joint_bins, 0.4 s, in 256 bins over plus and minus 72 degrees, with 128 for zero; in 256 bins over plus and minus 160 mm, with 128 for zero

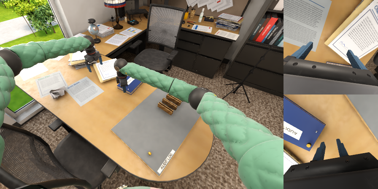R joints 59 7 -73 76 -123 93 137, 804 157 96, -1 0 -100, -96 -28 1, 36. L joints 82 37 -101 58 92 -73 -100, 992 407 152, 0 0 -100, 85 -52 0, 110. Torso joints 761. Base. Head 2 48. Camera 147 7 783, 66 2 -75, 3 -100 0

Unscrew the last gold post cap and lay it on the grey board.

133 113 132 96 126 122 138 84 128 128 128 128 128 128 128 255 128 128 128 128 128 128
